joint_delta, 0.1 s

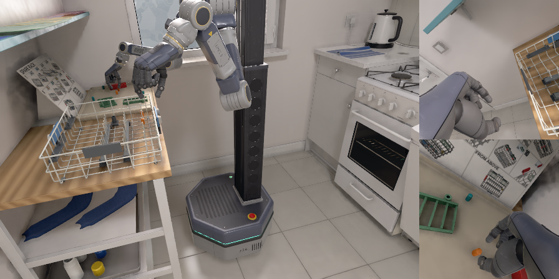R joints 27 31 16 66 12 -65 -34, 542 -470 872, 0 0 -100, 98 -18 0, 15, tips 15 26 125, 15 68 125, 6 43 74, -10 40 66, -21 39 59. L joints 91 28 -35 128 45 -102 -7, 344 420 1098, 17 0 -98, -95 -26 -17, 17, tips 15 -24 124, 15 -69 125, 6 -43 75, -10 -41 66, -21 -40 59. Torso joints 672. Base. Camera 339 1112 1328, -19 -85 -50, -97 25 -6

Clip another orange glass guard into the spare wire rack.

R501497501497502505497499t500501500i500500500m500500499r500500500l500500500 L500500500500500500500499t500500500m500499501r500500500l500500500 B500500500
